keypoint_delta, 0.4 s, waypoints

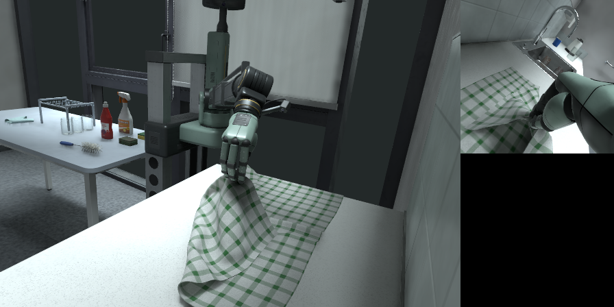R 39 250 628, -4 99 -13, -30 -13 -95, 0, tips 14 41 125, 20 54 127, 3 51 126, -13 47 122. Camera 1292, 2 30 95, 100 -7 0

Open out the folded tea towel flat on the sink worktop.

R366487527502501510498503512t503521492i499485495m501494497r500500500
